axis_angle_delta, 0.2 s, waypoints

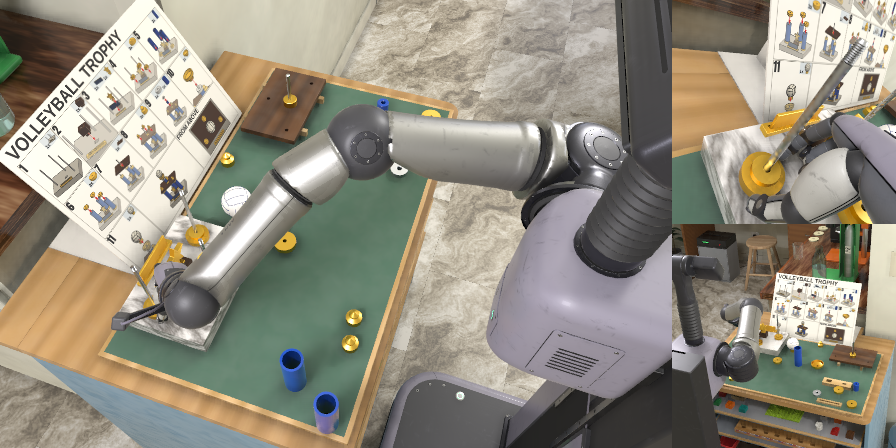R 609 88 58, 31 20 -93, 54 -84 0, 26, tips 13 12 104, 13 65 105, 5 37 53, -8 36 47. Base. Camera 207 372 866, 19 -53 -83, -94 -33 -1

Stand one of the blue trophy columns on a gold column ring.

position: 0.0 0.0 0.0; gripper: 3.0; thumb: 0.0 -0.2 0.0; index: 0.0 0.4 0.0; middle: 0.0 -0.1 0.6; ring: 0.0 -0.1 0.4
base: 0.0 0.0 0.0
